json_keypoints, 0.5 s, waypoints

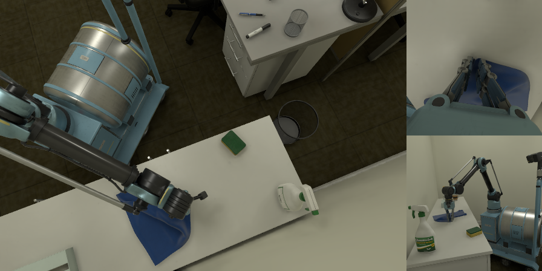R 318 750 23, 0 1 -100, 88 48 1, 16. Camera 276 811 1099, -22 -9 -97, -40 92 0
{"arm": {"points": [317.7, 749.1, 143.2, 302.0, 741.4, 23.1, 333.9, 758.9, 23.3]}}

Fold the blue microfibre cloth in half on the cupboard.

{"arm": {"points": [324.2, 752.2, 139.6, 314.2, 747.7, 19.6, 333.7, 758.4, 19.6]}}
